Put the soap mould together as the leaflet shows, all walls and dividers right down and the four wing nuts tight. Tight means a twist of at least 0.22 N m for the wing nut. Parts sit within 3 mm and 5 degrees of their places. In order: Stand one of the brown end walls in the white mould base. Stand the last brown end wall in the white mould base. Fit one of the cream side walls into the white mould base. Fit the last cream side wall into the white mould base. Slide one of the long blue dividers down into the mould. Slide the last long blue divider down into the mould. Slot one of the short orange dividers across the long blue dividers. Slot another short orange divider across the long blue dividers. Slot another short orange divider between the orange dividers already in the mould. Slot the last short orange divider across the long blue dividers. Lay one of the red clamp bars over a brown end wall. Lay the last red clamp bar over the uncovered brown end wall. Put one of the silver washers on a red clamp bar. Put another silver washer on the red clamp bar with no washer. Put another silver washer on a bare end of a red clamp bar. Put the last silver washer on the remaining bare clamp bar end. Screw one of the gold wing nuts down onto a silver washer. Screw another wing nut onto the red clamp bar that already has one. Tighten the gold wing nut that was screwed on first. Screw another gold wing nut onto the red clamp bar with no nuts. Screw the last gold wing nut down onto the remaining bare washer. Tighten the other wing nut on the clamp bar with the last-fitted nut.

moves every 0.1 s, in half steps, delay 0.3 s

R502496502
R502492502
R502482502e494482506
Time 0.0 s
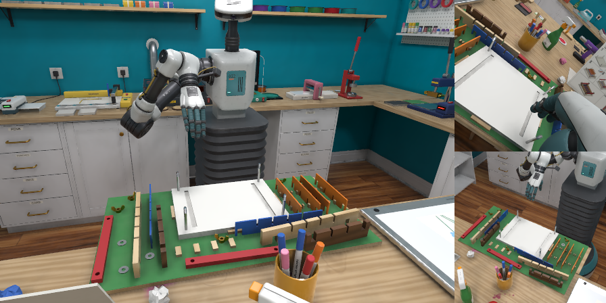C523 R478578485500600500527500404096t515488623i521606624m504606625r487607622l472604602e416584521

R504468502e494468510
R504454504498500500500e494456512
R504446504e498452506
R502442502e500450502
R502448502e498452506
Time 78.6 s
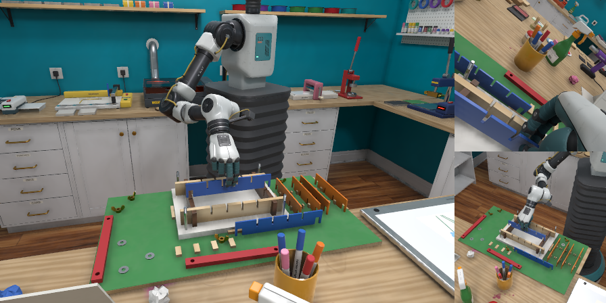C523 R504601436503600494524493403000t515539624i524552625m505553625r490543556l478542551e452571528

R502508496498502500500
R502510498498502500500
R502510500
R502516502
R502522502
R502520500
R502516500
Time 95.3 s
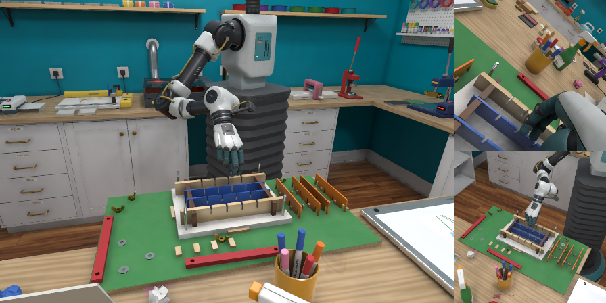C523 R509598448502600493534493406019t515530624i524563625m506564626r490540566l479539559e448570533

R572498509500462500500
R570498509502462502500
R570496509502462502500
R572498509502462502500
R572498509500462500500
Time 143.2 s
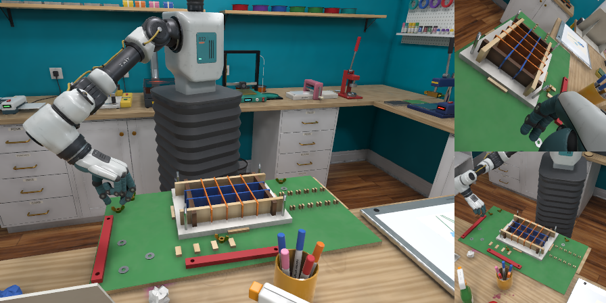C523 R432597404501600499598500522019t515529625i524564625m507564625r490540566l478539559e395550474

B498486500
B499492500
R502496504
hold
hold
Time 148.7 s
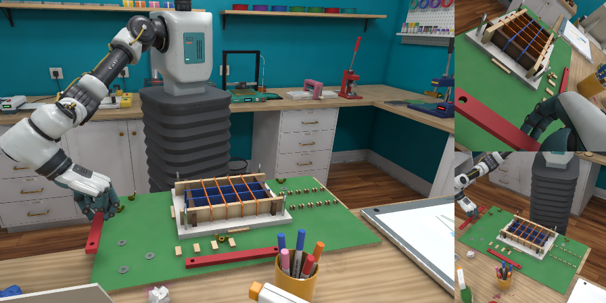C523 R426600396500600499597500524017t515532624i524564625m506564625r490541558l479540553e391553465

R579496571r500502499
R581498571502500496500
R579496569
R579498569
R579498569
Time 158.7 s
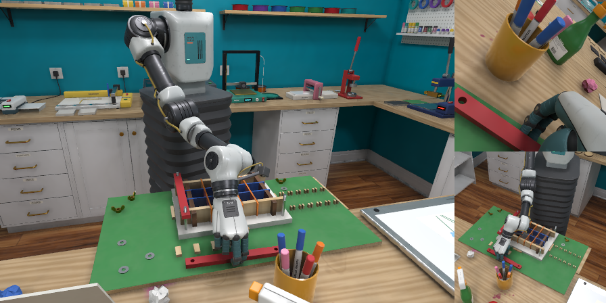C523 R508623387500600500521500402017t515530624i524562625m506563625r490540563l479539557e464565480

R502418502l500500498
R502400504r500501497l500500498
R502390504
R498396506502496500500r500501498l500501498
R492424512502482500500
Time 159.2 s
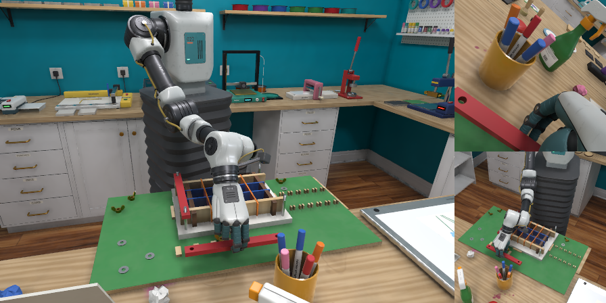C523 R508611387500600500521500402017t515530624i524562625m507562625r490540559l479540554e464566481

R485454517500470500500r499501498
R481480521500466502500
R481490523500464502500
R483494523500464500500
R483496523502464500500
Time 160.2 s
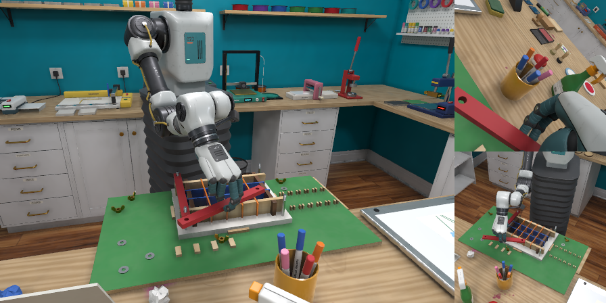C523 R501591394499600500564501423017t515530624i524562625m507562625r490542556l478541551e456570480

hold
hold
hold
B498501504
B494506516
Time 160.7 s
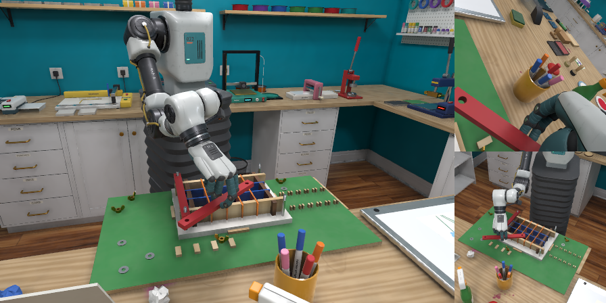C523 R499591397499600501575501434017t515530624i524562625m507562625r490542556l478541551e451571479

B488511533
B482516549
B477520559
B474522564
B474521566
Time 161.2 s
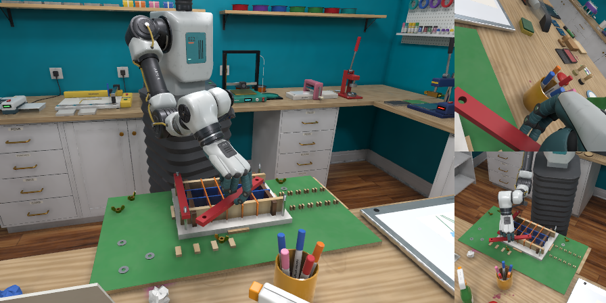C523 R513592407499600501581501441017t515530624i524562625m507562625r490542556l478541551e458571485

B477519561
B481516550
B486512536
B493506519
hold
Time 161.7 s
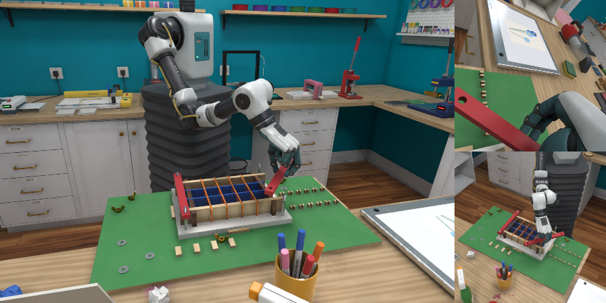C523 R545591440499600500592501460017t515530624i524562625m507562625r490542556l478541551e474571502

hold
hold
hold
hold
R500494508
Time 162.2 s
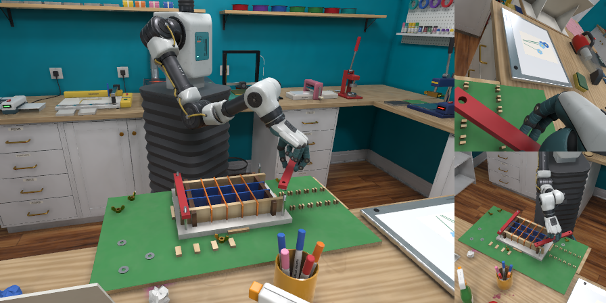C523 R549592444499600501593501464017t515530624i524562625m507562625r490542556l478541551e476571505

hold
hold
hold
hold
R494496506500492500500
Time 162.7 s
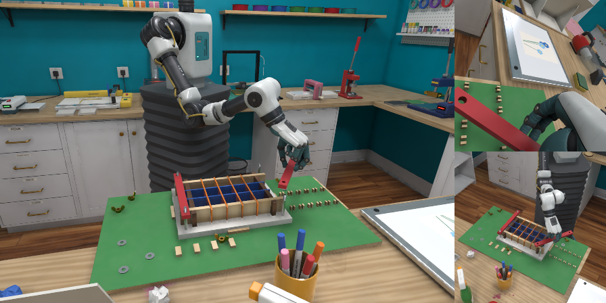C523 R550591445499600501593501464017t515530624i524562625m507562625r490542556l478541551e476571505

R488496510498482500500
R479496513498474498500
R475496513500468498500
R473496515500466498500
R475496513498464498500
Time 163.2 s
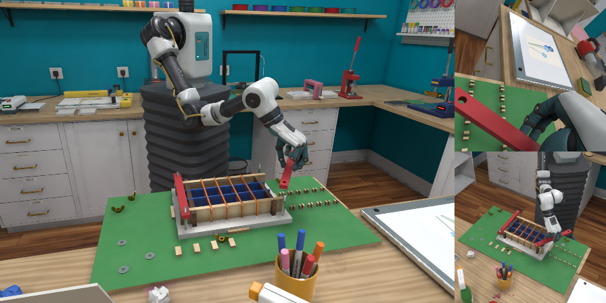C523 R548591445499600500596501472017t515530624i524562625m507562625r490542556l478541551e475572504

R475498515498464500500
R475496515500464500500
R475498515500466498500
R475502513500468498500
R482512509500476498500
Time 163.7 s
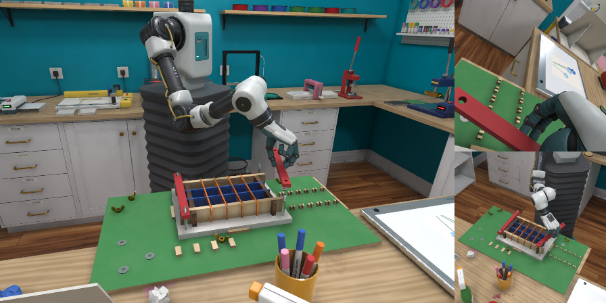C523 R541591448501600498600499503017t515530624i524562625m507562625r490542556l478541551e467573499

R490524508500486500500
R496534506500494500500
R500534504
R500520502
hold
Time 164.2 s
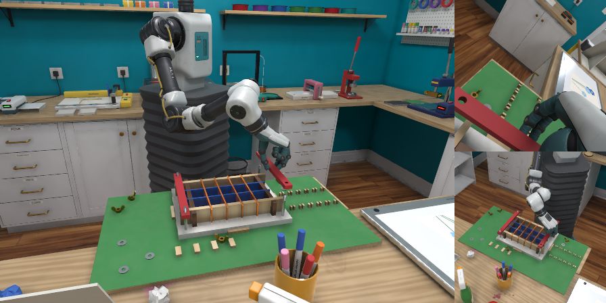C523 R537596450502600499597498525017t515530624i524562625m507562625r490542556l478541551e461573496

hold
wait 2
R500500506498500502500
R500502506
R500504506
R498504504
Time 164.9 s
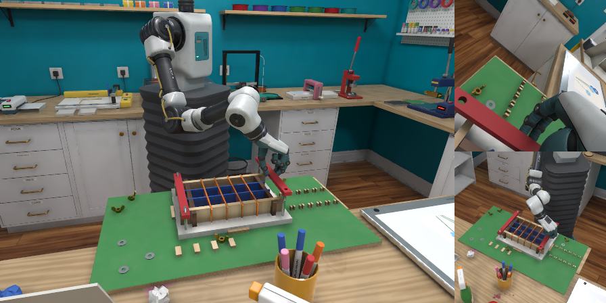C523 R537600450502600499597498525017t515530624i524562625m507562625r490542556l478541551e460574497

R498504502
R500504502
R500504502
R500506504
hold
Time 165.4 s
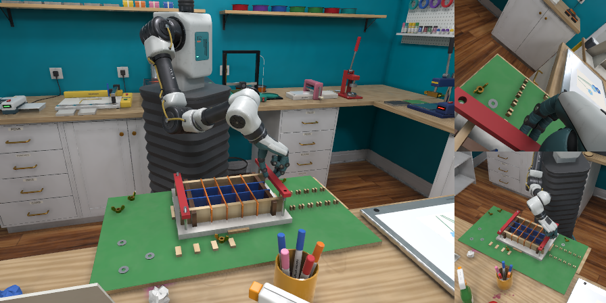C523 R537602451502600498597499525017t515530624i524562625m507562625r490542556l478541551e460575498

hold
R500496502
hold
R500498502
R500506502
R498514502
R498518504
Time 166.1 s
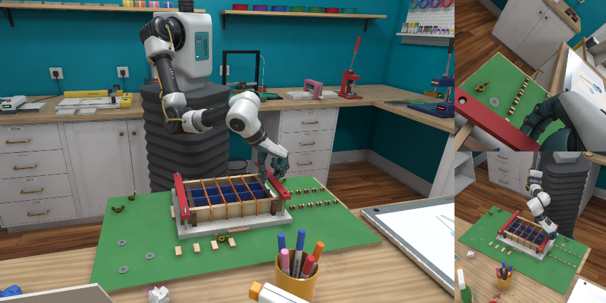C523 R537603451502600498597499525017t515530624i524562625m507562625r490542556l478541551e460575498

R500516504
R500510504
hold
hold
Rt501509498i499496499m500495498
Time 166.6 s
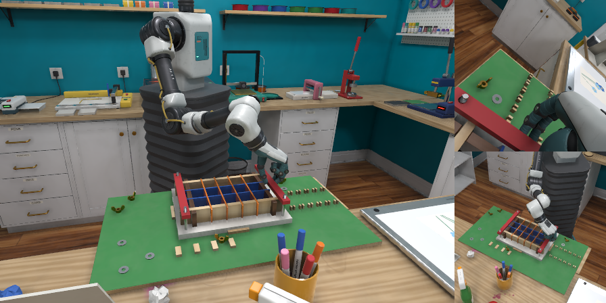C523 R537608451502600498597499525017t515530624i524562625m507562625r490542556l478541551e460576499

Rt501500500i500499500m500499500
Rt500498500i500502500m500502500
Rt500496500i500504500m500504500
Rt500495500i500506500m500507500r500499502l500500502
Rt500494500i500506500r501497503l500499504
Ri500503500r500499506l500499503
R500498502t500495500i499501500m499501500l501498504
Rr500500503l501499503
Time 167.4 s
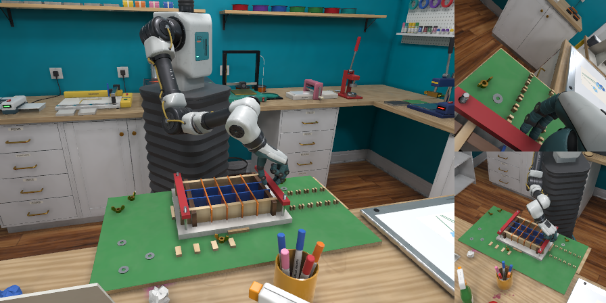C523 R537608451502600498597499525024t515527624i524566625m507566626r490542556l478541552e460576499

Rr500500502l501499503
R500488502r500500502
R500470502r500500502l500500502
R500450502t500501500r500500502
R500442504t500503500r500500502
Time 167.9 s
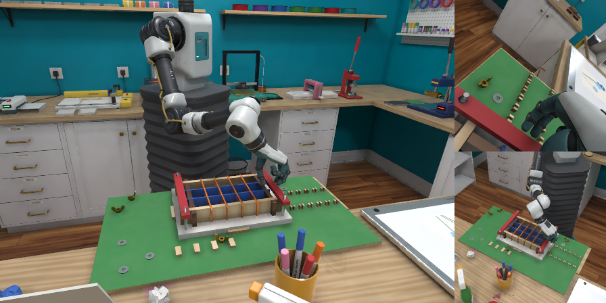C523 R537608451501600498597499525032t515523624i524569625m506570626r490540563l479539557e460576499

R500452504
R500474504
hold
hold
R500498502
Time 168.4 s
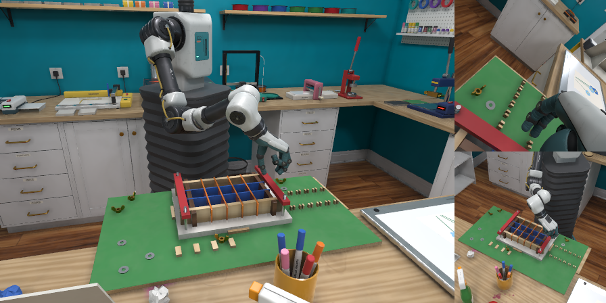C523 R537598451502600498597499525031t515523624i523569625m506570626r490540566l478539559e461574497

Rt500499501i500502501m500499499
Rt500492502i499511502m500491494
Rt499479502i496524502m499478477
Rt500470499i494530499m500477463
Rt500471497i493525496m501484459
Rm501495472
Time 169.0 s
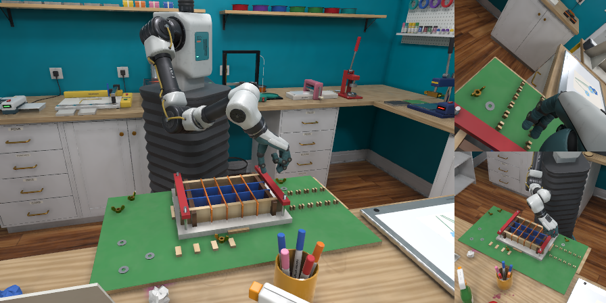C523 R537597451502600498597499525035t515520626i523576627m506564622r490540566l478539559e461574497

hold
Rm500500495
hold
R506496510500496500500t500515501i499489501
R517496523500488500500t500516501
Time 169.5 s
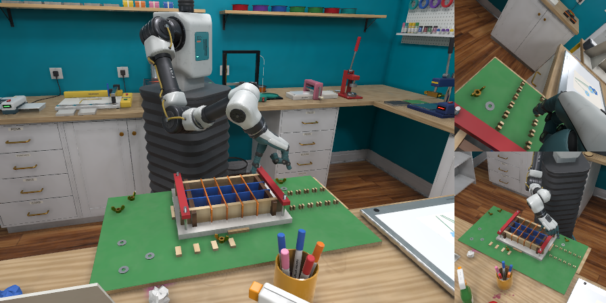C523 R537597451502600498597499525072t515488623i516605624m506544576r490540566l478539559e461574497

R530496539500478502500t500515499i500487501
R540496552502470502500t500509493i500487490
R548498560502466502500t501511486i500487486
R550502560502466502500t501510484i501489483
R544524554502470502500t501511488i501491490
R532558541500476500500t501512494i502490496
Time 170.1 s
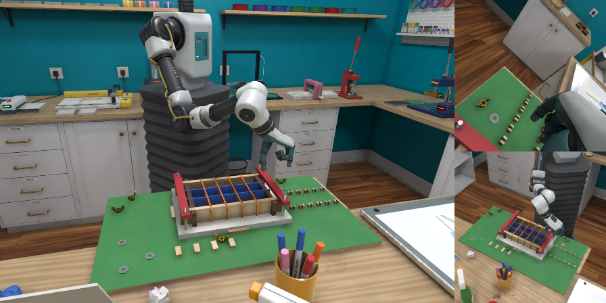C523 R542597457501600499592500538046t515506622i515589624m506544575r490540566l478539559e468573500

R519584529500484500500t500502500i500501500
R506594512t500504499i500496499m500500498r500500499l501500499
R500586504t500501500i500496500m500500499r500500501l501500500
R498568502i501495500
R500542502t500501500i500497500m500500501r500500501l500500501
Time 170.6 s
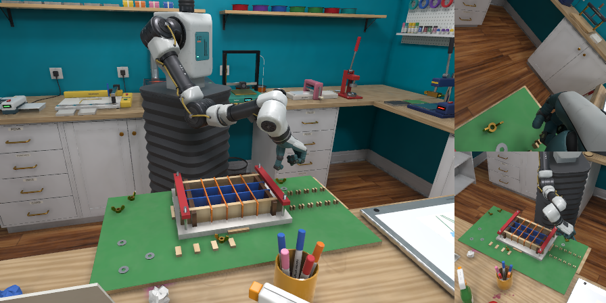C523 R552611470500600500580500560023t516521607i516574608m506544575r490540566l478539559e479571507

R500516504t500501499i500498499
Rt501505498i501495498m500500498r500500497l500500498
Rt500500499i500498500m500499500r500500499l501500500
Rt501503499i501496499m500500499r500500498l500500499
Rt500500501i499502501m500500502r500500501l500500501
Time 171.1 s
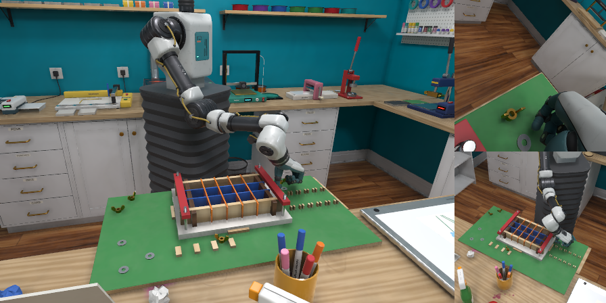C523 R552625470500600500580500560018t516523607i517569608m506544574r490540566l479539560e479571507

Rt500500501r500500501
Ri499503501m500500501
hold
R500500502
R502508502
R502512502
R500510502
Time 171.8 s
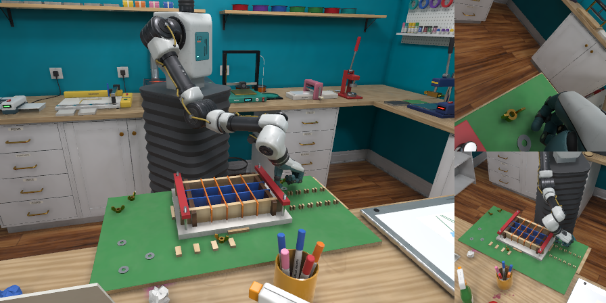C523 R552625470500600500580500560016t517525606i517568608m506544574r490540566l479539559e478571507

R500506502
hold
hold
hold
Rt501505500i501495500
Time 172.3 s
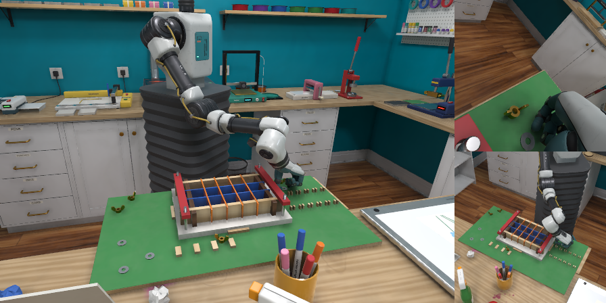C523 R553628469500600500580500560016t517525606i517568608m506543574r490540566l479539559e479571507

hold
hold
Rt500502500i500495500
Rt500501500i500495500
Rt499497500
Rt500498500i500499500
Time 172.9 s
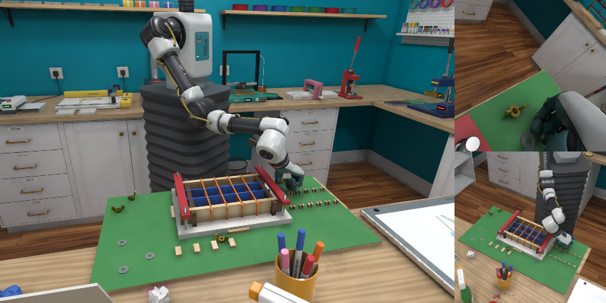C523 R553628469500600500580500560009t518530606i518564608m506543574r490540566l479539559e479570507

Rt500502499i500499499m500500499r500500499
Rt501505498i501497498m500500497r500500497l501500497
hold
Rt500503499m500500497r500500497
Rm500500497r500500497l500500498
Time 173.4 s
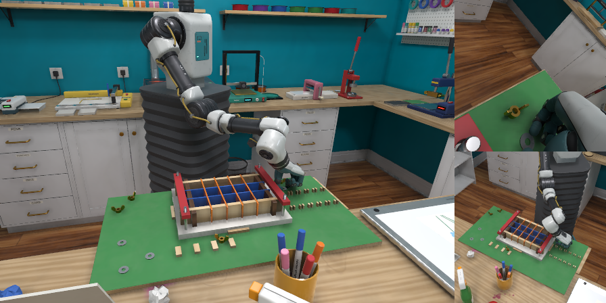C523 R553628469500600500580500560008t517530606i518561607m506543574r490540566l479539559e479570507

Rm500500497l500500498
Ri500495498m500500497r500500497l500500498
Rm500500497l500501498
hold
Rm500500497r500501498l500501498
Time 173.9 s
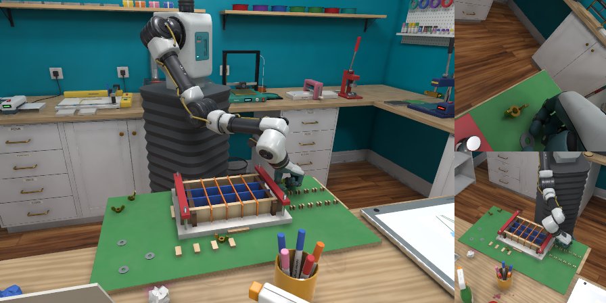C523 R553628469500600500580500560007t518531607i518561608m506543569r490540561l479539555e479570507

hold
hold
Rm500501499r499501499l500501499
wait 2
R500490504
R500482504
R500472502
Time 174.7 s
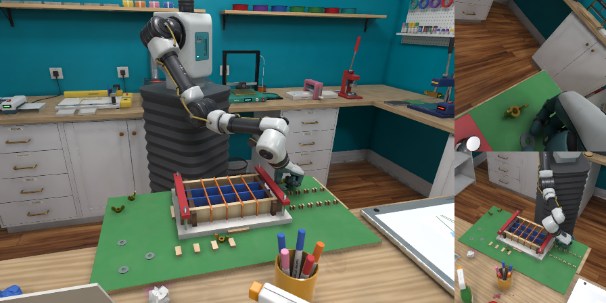C523 R553628469500600500580500560007t518531607i518561608m506544564r490541557l478541552e479570507

R498460502
R498438502
R500416502
R500400502
R498398502500502500500
